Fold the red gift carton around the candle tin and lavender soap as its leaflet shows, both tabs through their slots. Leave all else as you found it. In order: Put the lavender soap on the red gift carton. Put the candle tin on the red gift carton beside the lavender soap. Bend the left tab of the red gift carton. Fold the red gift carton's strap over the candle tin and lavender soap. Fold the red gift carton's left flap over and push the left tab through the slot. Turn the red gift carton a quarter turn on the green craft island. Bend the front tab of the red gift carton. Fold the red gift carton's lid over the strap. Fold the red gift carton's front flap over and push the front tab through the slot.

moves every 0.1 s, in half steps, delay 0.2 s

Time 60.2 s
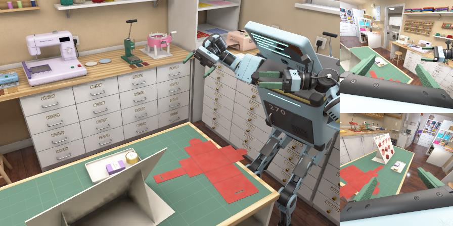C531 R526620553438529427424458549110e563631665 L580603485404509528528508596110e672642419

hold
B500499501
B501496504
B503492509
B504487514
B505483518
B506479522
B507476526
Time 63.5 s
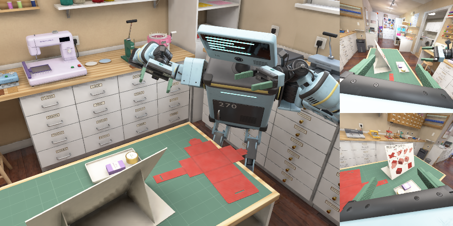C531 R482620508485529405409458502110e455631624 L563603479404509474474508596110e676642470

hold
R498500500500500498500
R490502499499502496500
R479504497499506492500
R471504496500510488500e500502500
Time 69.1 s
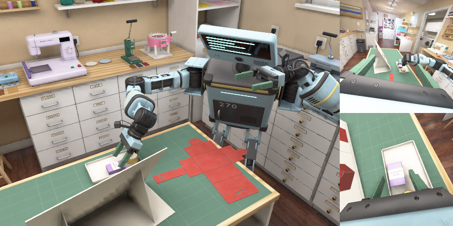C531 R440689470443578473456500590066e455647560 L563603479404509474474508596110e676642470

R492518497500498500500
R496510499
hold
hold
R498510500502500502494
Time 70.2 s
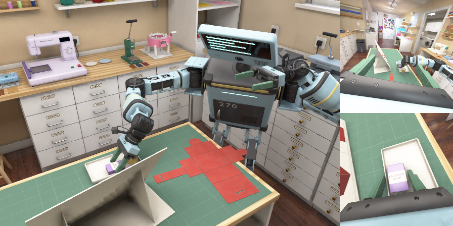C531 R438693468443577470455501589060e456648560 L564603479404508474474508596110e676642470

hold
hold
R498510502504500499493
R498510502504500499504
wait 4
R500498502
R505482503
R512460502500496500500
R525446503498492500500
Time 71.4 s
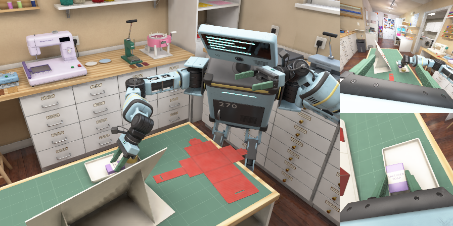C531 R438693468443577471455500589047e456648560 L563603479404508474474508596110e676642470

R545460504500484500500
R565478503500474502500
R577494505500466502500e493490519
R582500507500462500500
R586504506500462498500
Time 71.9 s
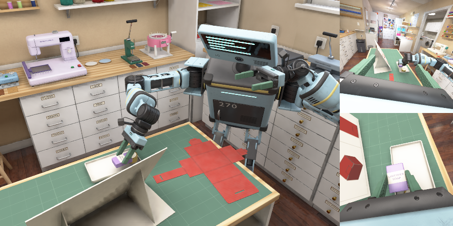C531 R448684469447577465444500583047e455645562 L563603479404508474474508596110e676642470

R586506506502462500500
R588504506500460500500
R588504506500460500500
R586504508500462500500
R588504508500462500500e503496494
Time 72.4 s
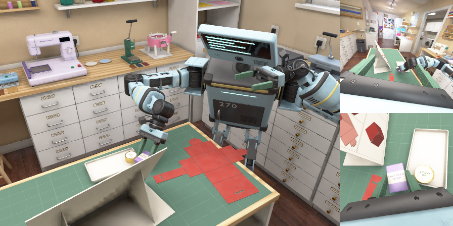C531 R471684470463577448418499558047e453645565 L563603479404509474474508596110e676642470

R590504506500462500500e503492492
R588504508502462500500
R586504508500462500500
R588506510500460498500
R590504510500460498500
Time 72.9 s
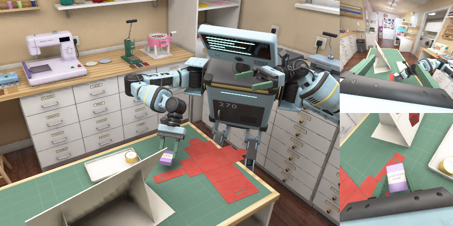C531 R496686472483577439403499525047e454645564 L563603479404508474474508596110e676642470

R588504510500462500500e513498474
R584508510500462500500e511498476
R578510509500462500500e509504479
R566518509500462500500e506510485
R551524507500464500500e503512492
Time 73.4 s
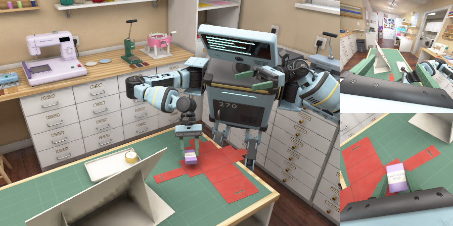C531 R520687475507577437401499488047e456646558 L563603479404508474474508596110e676642470

R533522505500472498500
R521516503500482498500
R508508501500492500500
R502502500
hold
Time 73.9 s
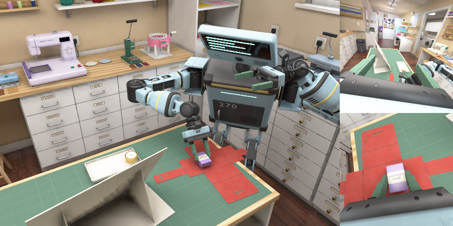C531 R532693477524577442408499460047e458649555 L563603479404509474474508596110e676642470

hold
R506504503500500498500
R513508506
R509510505
R502508502
hold
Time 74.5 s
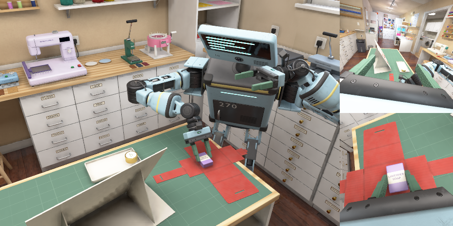C531 R534694477525577442409500460047e458649555 L563603479404509474474508596110e676642470

R500504500502500498514
R500504500502500498511
hold
hold
R498498500
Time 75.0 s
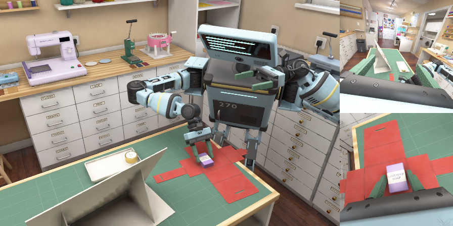C531 R534695478526578442409500459058e458650555 L563603479404509474474508596110e676642470

R498488502
R495476507
R484462512500504502500
R468454517500510502500
R448460515502520500500e485474536
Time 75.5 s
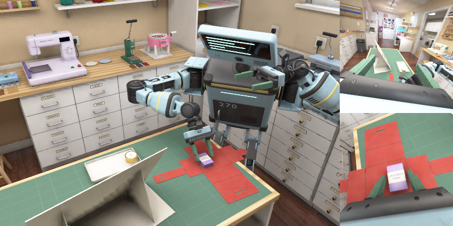C531 R534692478526577442409500459058e458649556 L563603479404509474474508596110e676642470

R427472512502528500521e479480549
R415480510502532500500e479488553
R410486508502536500500e483496549
R408486509502536500500e488492546
R409484511502536502500
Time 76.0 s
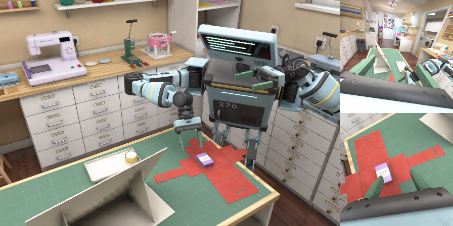C531 R518683482514578439402501479079e453644567 L563603479404509474474508596110e676642470

R409484511502536502500
R409488511502536500500
R409484511502536500500
R409486513502536500500
R409490513502536502500
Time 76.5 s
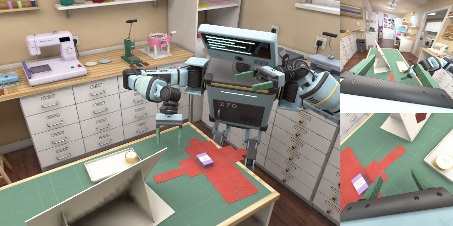C531 R492679485493579439401501513079e450643579 L563603479404509474474508596110e676642470

R411498512502536502500e497496521
R415510514502536500500e499498518
R423518515502534500500
R443520510502524500500
R465516507500516502500
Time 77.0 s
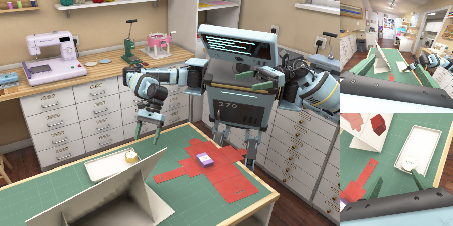C531 R468678489473580447411501546079e449642586 L563603479404509474474508596110e676642470

R482508502500508502500
hold
hold
hold
R497508494500500500494
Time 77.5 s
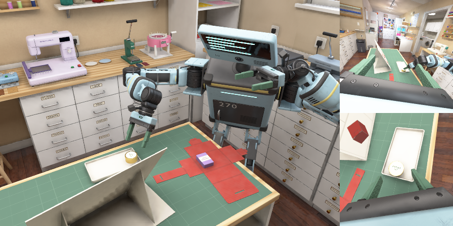C531 R458681490466581452418500558079e448644588 L563603479404508474474508596110e676642470

R490516487
R483530480
R480540473
R482542474
R487536480
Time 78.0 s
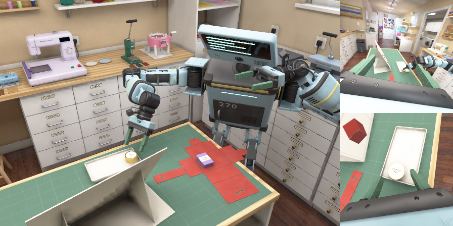C531 R456686487466581452418500558073e449645586 L563603479404509474474508596110e676642470

R490526489
R495516495
hold
R500502498
R500500500500502498494
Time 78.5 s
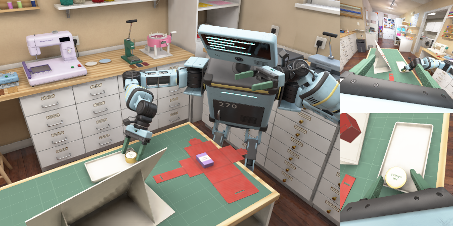C531 R453693483466581452418500557073e449648583 L563603479404509474474508596110e676642470

hold
R500500500500500500500
hold
hold
R500500500500500500481
hold
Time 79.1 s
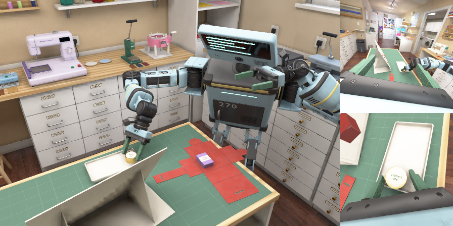C531 R453693483466581452418500558067e449648583 L563603479404509474474508596110e676642470

hold
hold
R500500500500500500494
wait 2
R502488500 L505510495506500497500
R506474501e500484500 L511522490512498496500
R516456500500498500500 L522540481519496493500
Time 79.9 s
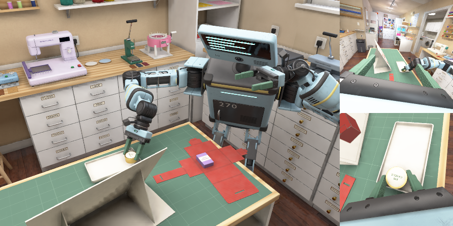C531 R453693483466581452419500558054e449648583 L563603479404509474475508596110e676642470

R530448500500494500500 L529556474527496488500
R559462500500488500500 L534564469531496488500
R585482500500482500500 L534564469533496487500
R601494500500478500500 L534566469532496485500
R609500501500474500500e507492467 L534566469532496485500
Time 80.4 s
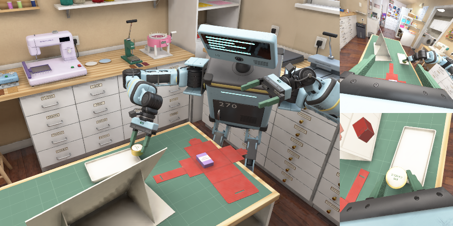C531 R463683483469581449415500552054e449644581 L570617472406523474471488595110e684647473

R613504500500474500500e507490465 L536568469534494485500
R613504502500474500500 L536566471532494485500
R613504502500474500500 L534566471532496485500
R615504500500472500500 L534568471534496485460
R613504500500472500500e524492438 L536566471533494487460
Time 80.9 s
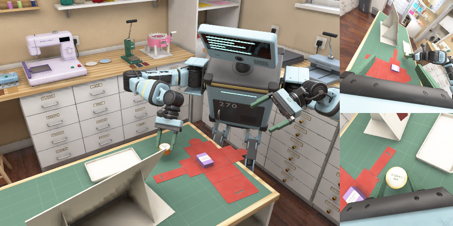C531 R494683483482580443405500531054e451643572 L580635464412543481464464586110e694652479

R613504502502474500500e527492434 L536566471533494487460
R613502502500474498500e533492433 L535564473532496485460
R611504501500474498500 L537564473532496485460
R601510502500474500500 L537564473533494487460
R591518501500474500500 L534566471532494485460
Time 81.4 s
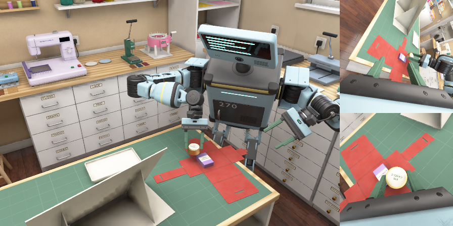C531 R525684483497580441400500506054e458642554 L590653456419558493454444569054e699656483

R575526502500474498500 L535564473532496485467
R561532502500476498500e522516471 L533564475532496485500
R543524502500482500500 L527566480532494485500
R529522502502488500500 L520570487533494487500e494512497
R514510498 L511572494531496488500e491510495
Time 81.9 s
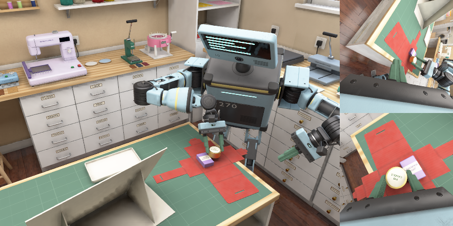C531 R547690484510580441402499482054e468644541 L599671449427568509444432547000e700660484

L504566501529496488500
L503550504523496491500
L502532502513498494500
L500516502505500495500
L498504500502500498500
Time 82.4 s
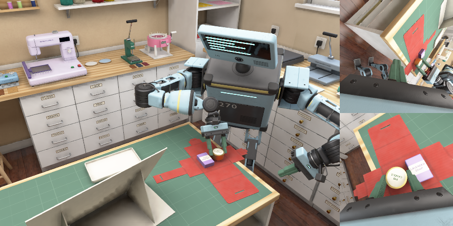C531 R549692484512581442402500479054e469646539 L602688448433570525435429527000e698664483

hold
hold
R500508500500498500500
R502514500
R502514498
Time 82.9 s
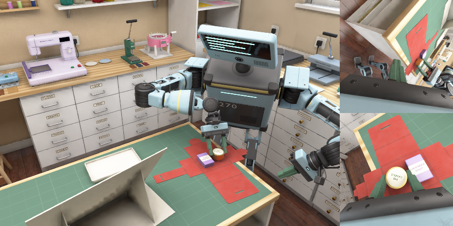C531 R549692484512581442402500479054e469646539 L602689448434571526434429525000e697665482

R502510500
hold
R500506500502498500514
R500506500502498500511
hold
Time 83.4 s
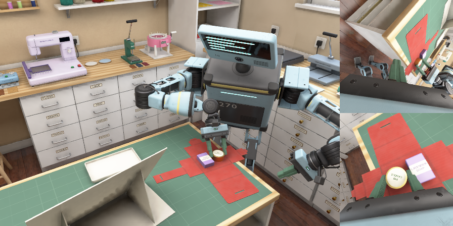C531 R550694484513580442402500478054e469648539 L602689448434571526434429526000e697665482

hold
R500498502
R499488506
R499474508
R502462512500496502500
R506456515501490506500e498464502
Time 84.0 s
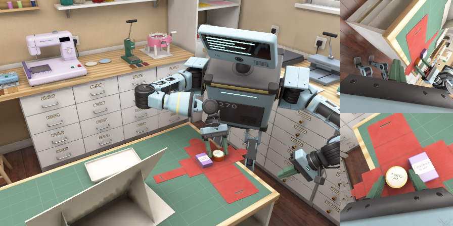C531 R550694484514581443403500477065e469647539 L602689448434571526434429526000e697665482

R514468514503480508500e504464499
R524484511505472509500
R527496508508468513500
R527498506508466513500
R527498506506464513500
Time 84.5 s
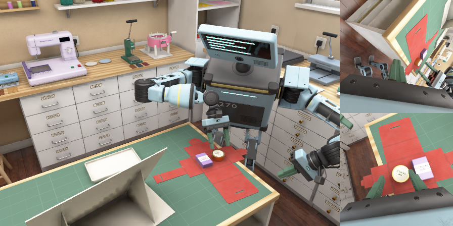C531 R552685488517583446407496464065e469640539 L602689448434571526434429526000e697664483

R527498508506464513500
R529498508508466511500
R529500508508466511500
R527500508506466513500
R527498508506466513500e526482480 Le500502500
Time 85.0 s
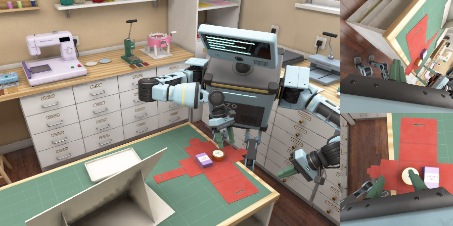C531 R560685490522588459425488435065e475637534 L602689448434571526434429526000e697665483

R525498509506464513500
R525498509508464513500
R527498508508466511500
R525498509506466511500
R525500509506466513500
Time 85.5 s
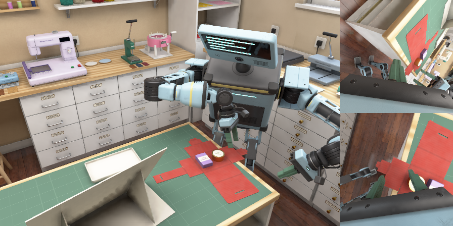C531 R568685492522594472452485413065e482633529 L602689448434571526434429526000e697665483

R523500507506466513500
R521504507508466513500
R515510508508466513500
R513516506506466511500
R511518507506464511500
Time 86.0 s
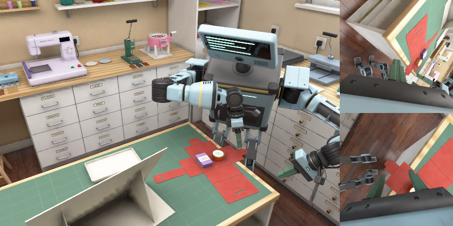C531 R574685494517597485485487402065e491632523 L602689448434571526434429526000e697665483

R509520507506466513500
R509520507506466513500
R509520507506466513500e529498488
R509520505506468511500
R508522503505472509500
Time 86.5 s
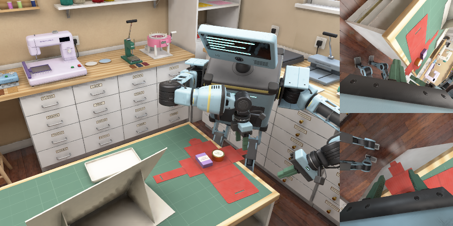C531 R577690496508600495519494402065e499634519 L602689448434571526434429526000e697665483

R506526503505480507500
R502524502503490504500
R500518502500496502500
R500510500
hold
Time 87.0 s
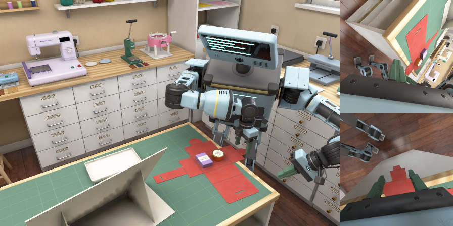C531 R579696497500600500540500408065e505636516 L602689448434571526434429526000e697665482

hold
hold
R499506494500502498495
R499512490500502498491
R499518492
R499518496
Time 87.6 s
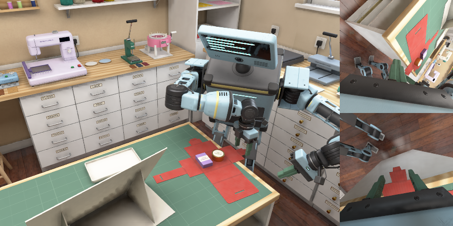C531 R579698496500600500540500408065e505637516 L602689448434571526434429526000e697665482

R500512500
hold
hold
R500500500500500500496
hold
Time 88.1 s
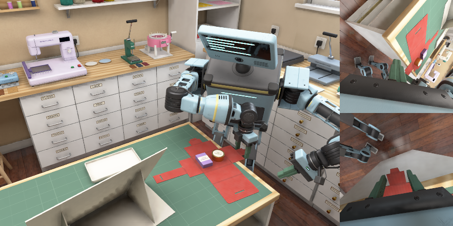C531 R579702495500600500540500408056e505639515 L602689448434571526434429526000e697665482

R500500500500500500485
hold
hold
hold
R500500500500500500493
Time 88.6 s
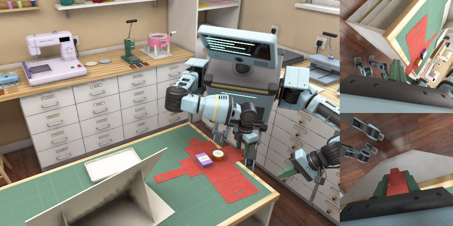C531 R579702495500600500540500408043e505639515 L602689448434571526434429526000e697665482

R500500500500500500504
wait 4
R500492500503500492500
R500484500508500483500
R498480498509500479500 L500500500
R497482496509502479500
R501490492504506487500
R504498485501510496500
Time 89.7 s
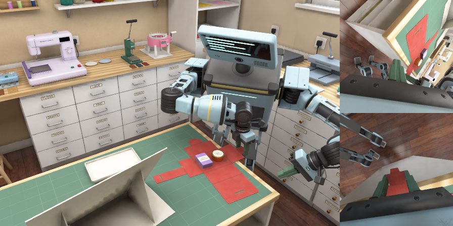C531 R578698495513599506540500408043e500642517 L602689448434571526434429526000e697665482

R507500475500516500500
R507500467500520500500
R507500463500522500500
R505500463500522500500
R503500463500520500500
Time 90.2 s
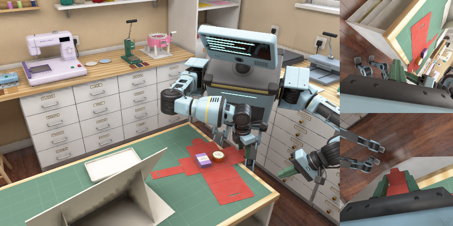C531 R580698489518598505527500404043e499643517 L602689448434571526434429526000e697665482

R501500462500520500500
R501500462500522502500
R501500464500522502500
R499500464500522500500
R497500462500522500500
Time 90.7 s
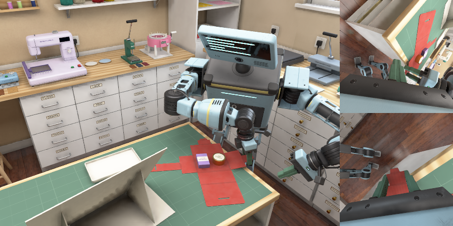C531 R580698478518598501507500400043e503643516 L602689448434571526434429526000e697665482

R495500462500522500500
R495500462500522500500
R495500462500522500500
R493500463500520500500
R491500463500520500500
